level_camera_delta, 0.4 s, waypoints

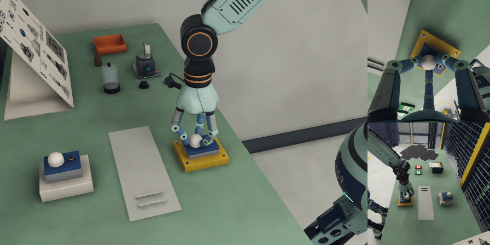R 24 561 753, -1 100 0, 97 1 25, 28, tips 0 -23 147, 20 10 147, -17 11 146. Base. Camera 620, -1 57 82, 100 1 0

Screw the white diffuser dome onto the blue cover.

R501501500500501500513t500495500i505504500m493503500 B499500500
